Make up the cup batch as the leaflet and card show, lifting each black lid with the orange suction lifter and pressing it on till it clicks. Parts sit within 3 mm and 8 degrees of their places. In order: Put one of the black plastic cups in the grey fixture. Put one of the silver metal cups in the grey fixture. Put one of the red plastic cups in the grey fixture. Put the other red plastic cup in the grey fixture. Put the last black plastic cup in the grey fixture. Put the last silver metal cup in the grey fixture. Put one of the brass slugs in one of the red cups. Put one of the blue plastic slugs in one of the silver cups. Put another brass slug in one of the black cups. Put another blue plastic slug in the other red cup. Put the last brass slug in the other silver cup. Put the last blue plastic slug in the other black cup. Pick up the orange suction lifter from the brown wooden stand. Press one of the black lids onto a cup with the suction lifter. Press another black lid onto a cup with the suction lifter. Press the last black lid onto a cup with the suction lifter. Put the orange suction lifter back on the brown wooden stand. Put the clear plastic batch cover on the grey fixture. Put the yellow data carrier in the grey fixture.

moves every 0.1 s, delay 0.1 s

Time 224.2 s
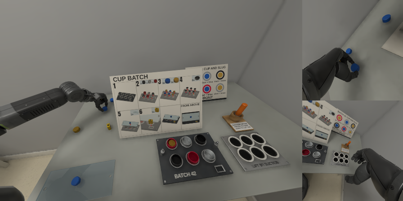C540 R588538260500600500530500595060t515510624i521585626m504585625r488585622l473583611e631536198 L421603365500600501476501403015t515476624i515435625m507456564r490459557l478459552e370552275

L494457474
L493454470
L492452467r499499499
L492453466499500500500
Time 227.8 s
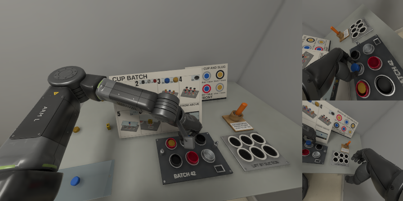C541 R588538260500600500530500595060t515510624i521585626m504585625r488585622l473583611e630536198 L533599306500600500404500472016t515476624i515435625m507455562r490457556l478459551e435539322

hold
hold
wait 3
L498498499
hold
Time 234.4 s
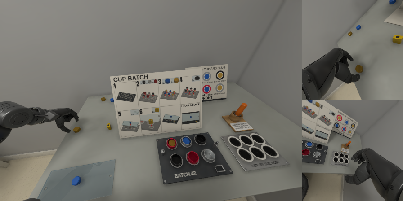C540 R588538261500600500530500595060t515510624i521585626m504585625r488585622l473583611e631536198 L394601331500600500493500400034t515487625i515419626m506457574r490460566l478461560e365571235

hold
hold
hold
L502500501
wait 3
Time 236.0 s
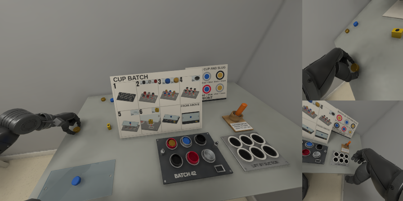C540 R588538261500600500530500595060t515510624i521585626m504585625r488585622l473583611e631536198 L394609330500600500493500400017t515477625i515433626m506457574r490460566l478461560e365571233

Lt500497499i500505498
Lt500492498i501509497m500500498r500499499l501499499
Lt501487497i502512496m500500497r500500497l501500497
Lt502486497l501500497
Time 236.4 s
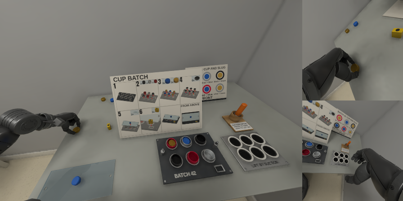C540 R588538261500600500530500595060t515510624i521585626m504585625r488585622l473583611e631536198 L394609330500600500493500400016t515477625i515436626m506456573r490460565l479461559e365571234

Lm500500497r500500497l501500497
Lm500500497r500500497l501500497
Lt501488497m500500497r500500497
Lm500500497r500500497l500500498
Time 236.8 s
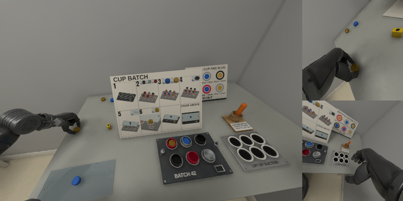C540 R588538261500600500530500595060t515510624i521585626m504585625r488585622l473583611e631536198 L394609330500600500493500400015t515476624i515436626m506456570r490460561l479461555e365571234

hold
Lm500500497r500499497l500499498
hold
Lm500500497
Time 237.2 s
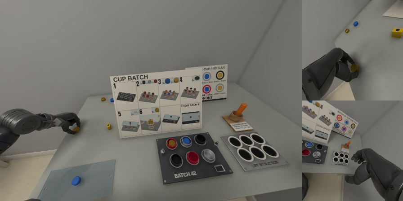C540 R588538261500600500530500595060t515510624i521585626m504585625r488585622l473583611e631536198 L394609330500600500493500400015t515476624i515436626m506456566r490460558l479460552e365571234

L501495500r500499499l500499499
L501488500e500501502
L501477501499501500500m500499498r500499499l500499499e499501505
L501466501499503500500e499500510
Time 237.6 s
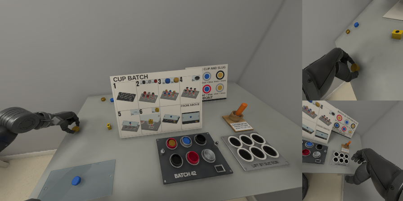C540 R588538260500600500530500595060t515510624i521585626m504585625r488585622l473583611e631536198 L395605330500600500493500400015t515476624i515436626m506456563r490459557l478459551e365571234

L501455501500505500500
L501448501500506500500r499499499
L503443501500507500500e497490522
L506442500499507500500e497489526
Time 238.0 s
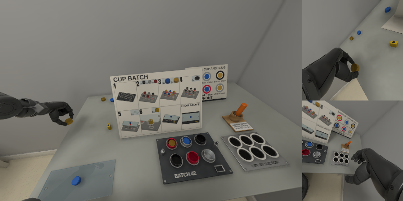C540 R588538261500600500530500595060t515510624i521585626m504585625r488585622l473583611e631536198 L395585330500600500485500401016t515476624i515436626m506455562r490458556l478459551e364569241

L515447499499507500500e498487529
L528453497499507500500e499484531
L541464496500507500500
L551478494500506500500
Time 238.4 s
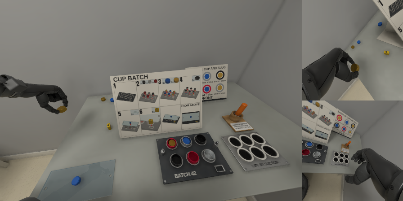C540 R588538260500600500530500595060t515510624i521585626m504585625r488585622l473583611e631536198 L405566329500600500475500403016t515476624i515436626m506455562r490458556l478459551e364562252

L556489493500506500500
L558496493499507500500
L558499493499507500500
L558500493500507500500
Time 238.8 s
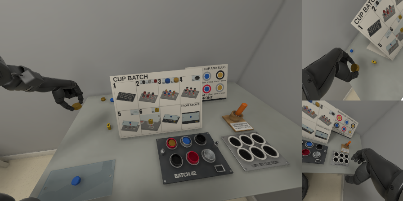C540 R588538260500600500530500595060t515510624i521585626m504585625r488585622l473583611e631536198 L427563326499600500467499406016t515476624i515436626m506455562r490458556l478459551e365555263

L557500493500507499500
L557500493500506499500
L558500493500506499500e519474538
L558500493500507499500e524470539
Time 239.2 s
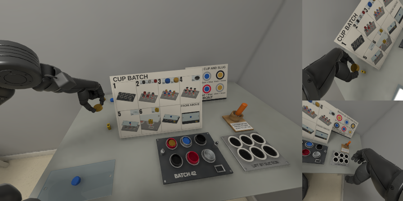C540 R588538260500600500530500595060t515510624i521585626m504585625r488585622l473583611e631536198 L451563322499600500458500409016t515476624i515436626m506455562r490458556l478459551e371545278

L557499492500507500500
L557499492500507500500
L557500492500507499500
L557500493500507499500e543474537
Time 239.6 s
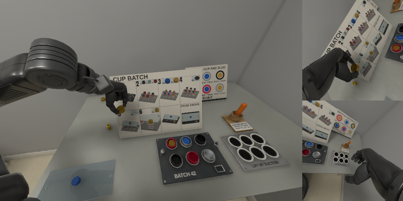C540 R588538261500600500530500595060t515510624i521585626m504585625r488585622l473583611e630536198 L474563319499600500449500414016t515476624i515436626m506455562r490458556l478459551e385534294

L557500493500506499500e547474534
L557499493500506499500e551476531
L557499492500507500500e552479528
L557500492500507500500e554483525
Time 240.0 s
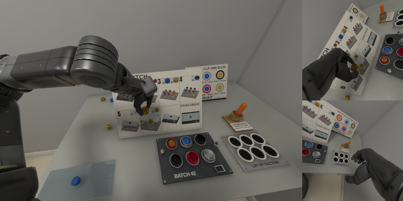C540 R588538260500600500530500595060t515510624i521585626m504585625r488585622l473583611e630536198 L497564316499600500442499419016t515476624i515436626m506455562r490458556l478459551e405524307

L557500492500507499500e555485520
L556500492500506499500
L556499492500507499500
L556499492500507499500
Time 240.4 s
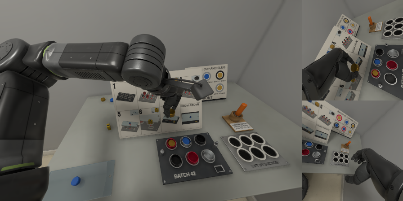C540 R588538261500600500530500595060t515510624i521585626m504585625r488585622l473583611e630536198 L520564313499600499435499424016t515476624i515436626m506455562r490458556l478459551e427519314

L556503492501507499500e554496506
L554509492501506499500e553499503
L547520493500506499500e547507503
L538533495500507499500e538516505
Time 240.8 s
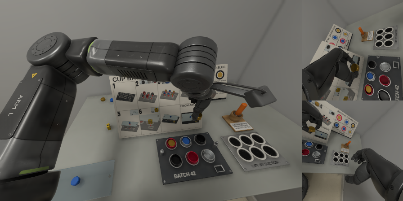C540 R588538260500600500530500595060t515510624i521585626m504585625r488585622l473583611e630536198 L543568309499600500428499431016t515476624i515436626m506455562r490458556l478459551e449518316

L525545497500507499500
L513552498500507499500
L503551499500506499500
L499545500501505499500t500488497i502512496r500499500e503525507
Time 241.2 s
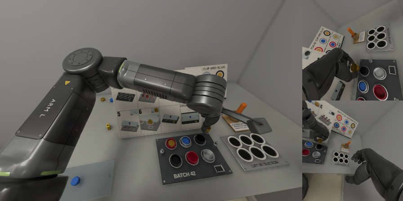C540 R588538261500600500530500595060t515510624i521585626m504585625r488585622l473583611e630536198 L550588308499600499422499438016t515476624i515436626m506455562r490458556l478459551e456530319

L498536500501503499500e501518505
L498526499500502500500
L498516499500501500500
L499507500
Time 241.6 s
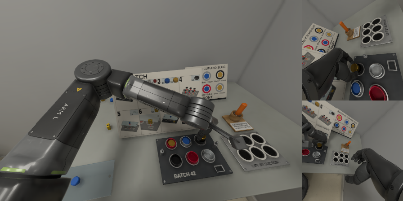C540 R588538260500600500530500595060t515510624i521585626m504585625r488585622l473583611e630536198 L550599308499600500419499441016t514477624i515436625m506455562r490457556l478459551e457535321

hold
hold
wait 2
L498499499
L497499498
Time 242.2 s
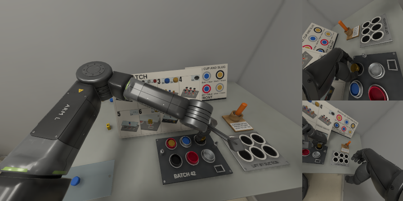C540 R588538260500600500530500595060t515510624i521585626m504585625r488585622l473583611e630536198 L550600308499600500419499441016t514477624i515436625m506455562r490457556l478459551e456536321

hold
hold
hold
L500500500
L501501501
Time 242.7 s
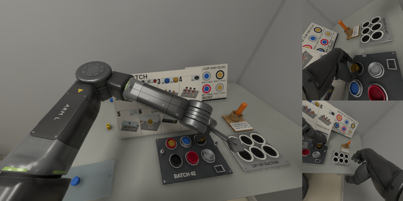C540 R588538260500600500530500595060t515510624i521585626m504585625r488585622l473583611e630536198 L550600308499600500419500441016t514477624i515436625m506455562r490457556l478459551e456536321

hold
L499500500
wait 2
Lt502488498
hold
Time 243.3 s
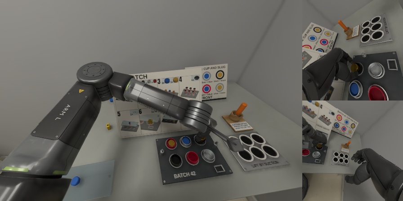C540 R588538260500600500530500595060t515510624i521585626m504585625r488585622l473583611e630536198 L550601308499600500419499441016t514477624i515436625m506455562r490457556l478459551e457537321

hold
L499500499t501494499i501506499
Lt499500500i500499500
Lt499501500
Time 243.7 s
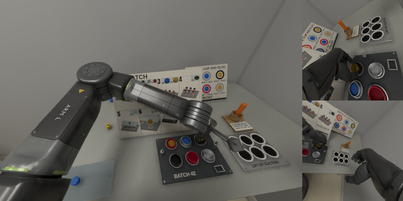C540 R588538260500600500530500595060t515510624i521585626m504585625r488585622l473583611e630536198 L550601308499600500419499441016t515477624i515436626m506455562r490457556l478459551e457537321

L499499500t500502500i500499500
Lt500502500i500498500
L499498500t500502500i500497500
L499491499t500507500i500489500m500501504r500502503l500500502
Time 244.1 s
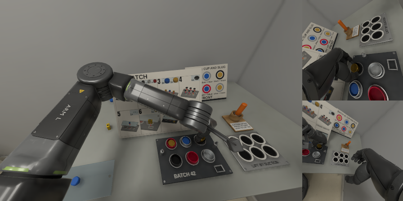C540 R588538260500600500530500595060t515510624i521585626m504585625r488585622l473583611e630536198 L550601308499600500419499441020t514479624i515433626m506455562r490457556l478459551e457537321

L499482499500499500500t501509500i500487500m500501506r500503504l500501503
L499469499500497500500t501506500m500500506r500502506l501502506
L499462500500496500500m500500506e500478494
L498472500m500500506l500500503e499482495
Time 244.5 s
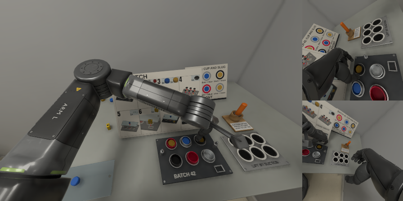C540 R588538260500600500530500595060t515510624i521585626m504585625r488585622l473583611e630536198 L550593308499600500421499439034t515487624i515420626m506456569r490460561l479460556e456531320

L498488499r500500502l500500502
Lr500500502l500500502
Lt500499500m500500501r500500502
Lr500500502
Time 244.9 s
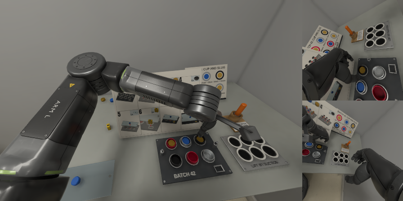C540 R588538261500600500530500595060t515510624i521585626m504585625r488585622l473583611e630536198 L550588308499600500422499438034t515487624i515420626m506456574r490460564l478461559e456529319

L499486500500498499500
L499464500500496499500
L499446500500494500500
L499440499500494500500e500468487
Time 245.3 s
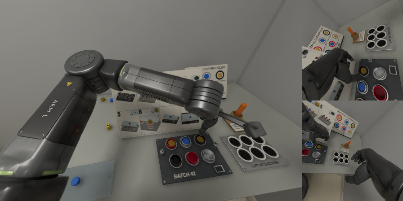C540 R588538261500600500530500595060t515510624i521585626m504585625r488585622l473583611e630536198 L550580308500600500424500435033t515487624i515420626m506456574r490460566l478460559e455524317

L499440498500494500500e502468485
L499440499500493500500e504470484
L497440500500493500500e503474485
L494441502500494500500e501474484
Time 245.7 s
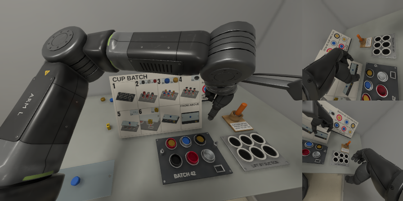C540 R588538260500600500530500595060t515510624i521585626m504585625r488585622l473583611e630536198 L550555308500600500431500428033t515487624i515420626m506456574r490460566l478460559e456511311

L486446507500494500500
L476452514500494500500
L464463522500493500500
L455477528500493500500
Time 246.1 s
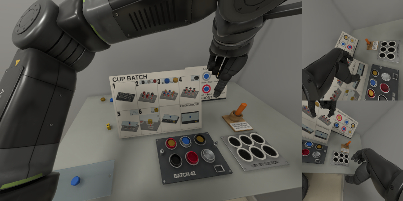C540 R588538261500600500530500595060t515510624i521585626m504585625r488585622l473583611e630536198 L543535312500600500437500422033t515487624i515420626m506456574r490460566l478460559e449505308

L451489530500494500500e461503502
L450496531500494500500e459506502
L450498531500493500500e460509501
L450500531500493501500e462512501
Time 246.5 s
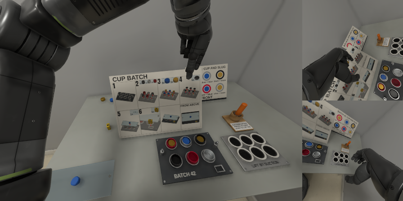C540 R588538260500600500530500595060t515510624i521585626m504585625r488585622l473583611e630536198 L524530325500600500445500417033t515487624i515420626m506456574r490460566l478460559e433507309

L450500532500494501500e462513499
L450499532501494500500e464512497
L449500531500493500500e466513496
L449500531500493500500e468513495
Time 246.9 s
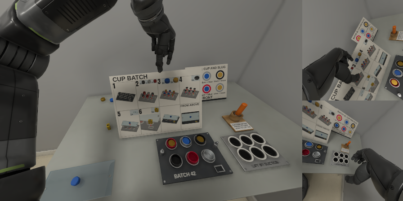C540 R588538260500600500530500595060t515510624i521585626m504585625r488585622l473583611e630536198 L505530338500600500452500412033t515487624i515420626m506456574r490460566l478460559e418513308

L449499531500493500500e469513493
L449499531501494500500
L449499531500494501500
L450499531500493501500
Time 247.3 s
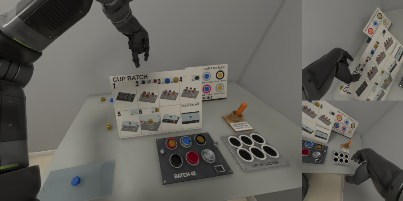C540 R588538260500600500530500595060t515510624i521585626m504585625r488585622l473583611e630536198 L485531351500600500460500408033t515487624i515420626m506456574r490460566l478460559e407518306

L450500531500493500500
L450500531501493500500e482508492
L450499531501494500500e485507493
L450498530500494500500e489506495
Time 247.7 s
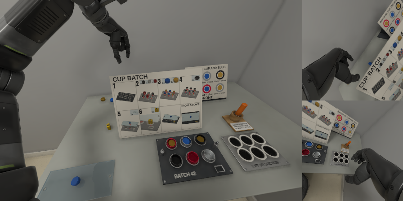C540 R588538260500600500530500595060t515510624i521585626m504585625r488585622l473583611e630536198 L465531364500600500469500405033t515487624i515420626m506456574r490460566l478460559e400522303

L450499531500493500500e492506497
L450500531501493500500e495503499
L451502531501493500500e496504499
L451506530500494501500e498505500
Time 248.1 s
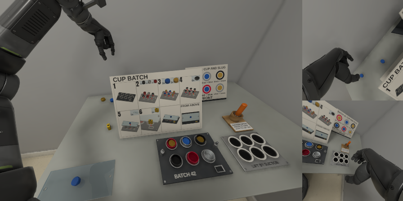C540 R588538261500600500530500595060t515510624i521585626m504585625r488585622l473583611e630536198 L445531377501600500478500402033t515487624i515420626m506456574r490460566l478460559e397524302

L455516528500493501500e497508501
L462530524501493500500e491514499
L473542517501493500500
L483551509501493500500
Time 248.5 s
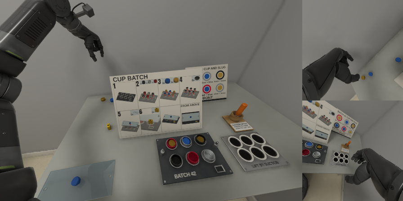C541 R588538260500600500530500595060t515510624i521585626m504585625r488585622l473583611e630536198 L428540388501600499487500401033t515487624i515420626m506456574r490460566l478460559e394529302

L493555503501494500500
L498557500500494500500
L501557499500494500500
L501557499500493500500e489517493
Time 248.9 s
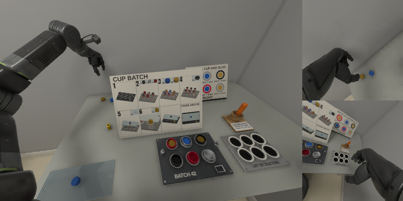C541 R588538260500600500530500595060t515510624i521585626m504585625r488585622l473583611e631536198 L425562390501600500496500400033t515487624i515420626m506456574r490460566l478460559e388539300

L501557499500493500500
L500556499500494500500
L500553499500494500500
L500546499501495500500
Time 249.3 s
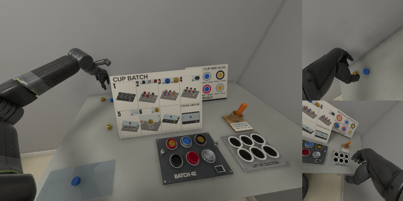C540 R588538260500600500530500595060t515510624i521585626m504585625r488585622l473583611e631536198 L425586390500600499505499400033t515487624i515420626m506456574r490460566l478460559e386546298

L501536499501496500500
L501526499
L500516499500498500500
L500508499
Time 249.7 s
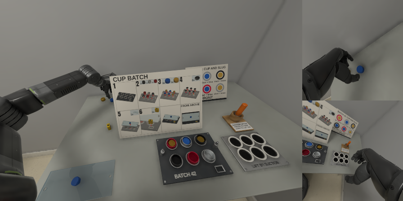C540 R588538260500600500530500595060t515510624i521585626m504585625r488585622l473583611e631536198 L425600390500600500510500401033t515487624i515420626m506456574r490460566l478460559e386550298

hold
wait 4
L501499499
hold
hold
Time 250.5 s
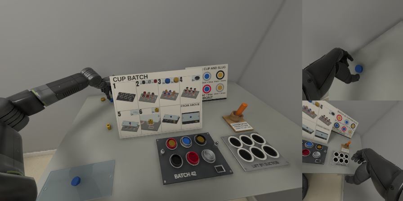C540 R588538260500600500530500595060t515510624i521585626m504585625r488585622l473583611e631536198 L426602390500600500511500401033t515487624i515420626m506456574r490460566l478460559e386550298

hold
L500505499t500495500i500505500e500498500
L500511499
L500514499t500495500i500505500
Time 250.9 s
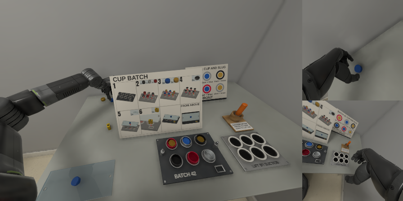C541 R588538260500600500530500595060t515510624i521585626m504585625r488585622l473583611e630536198 L426604390500600500511500401028t515483624i515423626m506456574r490460566l478460559e386549298

L501513500t500496500i500505500
L500510499t500496500i500505500
L500507499t500496500i500505500
Lt500496500i500505500
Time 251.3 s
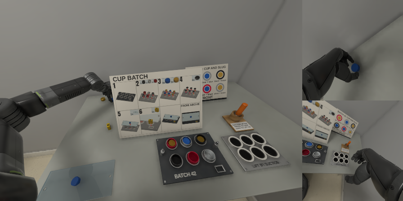C541 R588538260500600500530500595060t515510624i521585626m504585625r488585622l473583611e630536198 L426608390500600500511500401021t515479624i515429626m506456574r490460566l478460559e386551299

Lt500496500i500505500
Lt500496500i500505500
Lt500495500i500506500
Lt500496499i500504499
